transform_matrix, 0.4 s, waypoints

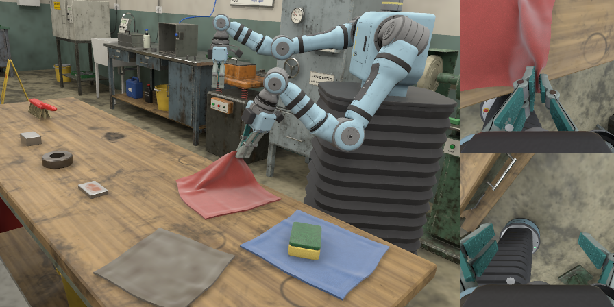R 553 -212 208, 0 0 -100, 0 -100 0, 120. L 450 224 99, 33 -15 -93, 53 -79 31, 7. Camera 462 1321 484, 2 -94 -34, -100 -4 5
right matrix: 1.000 0.000 -0.003 0.553 0.000 -1.000 0.001 -0.212 -0.003 -0.001 -1.000 0.208; gripper: 0.120
left matrix: 0.783 0.528 0.330 0.450 0.595 -0.789 -0.150 0.224 0.181 0.313 -0.932 0.099; gripper: 0.007

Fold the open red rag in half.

right matrix: 1.000 0.000 -0.001 0.553 0.000 -1.000 -0.001 -0.212 -0.001 0.001 -1.000 0.208
left matrix: 0.804 0.534 0.261 0.404 0.585 -0.788 -0.192 0.287 0.102 0.307 -0.946 0.109; gripper: 0.008
